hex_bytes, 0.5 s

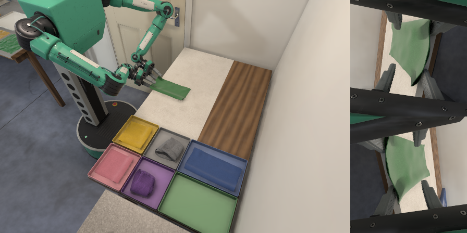R -152 982 1043, 89 41 -23, 37 -91 -17, 49. L -117 984 1119, 75 40 -53, -37 91 17, 50. Base. Camera 1013, 0 79 61, 100 0 0

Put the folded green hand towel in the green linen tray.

7E28088028008008008D68008008008008008008C5800800800
